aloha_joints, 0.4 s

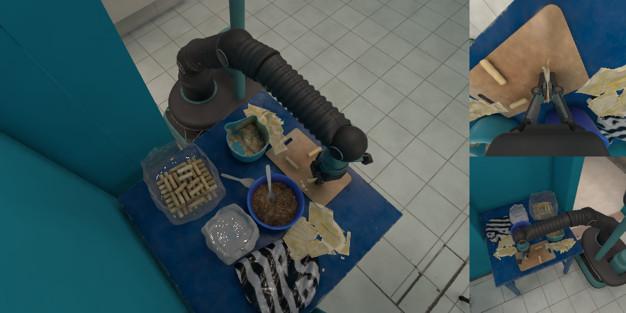R joints -88 42 51 0 87 118, 88 693 22, 0 0 -100, 51 86 0, 2. Torso joints 95. Camera 422 738 764, -24 -33 -91, -76 65 -4
[-1.530, 0.733, 0.895, 0.000, 1.514, 2.061, 0.02, 0.095]

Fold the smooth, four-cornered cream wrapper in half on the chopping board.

[-1.548, 0.661, 1.015, -0.053, 1.376, 2.086, 0.01, 0.094]
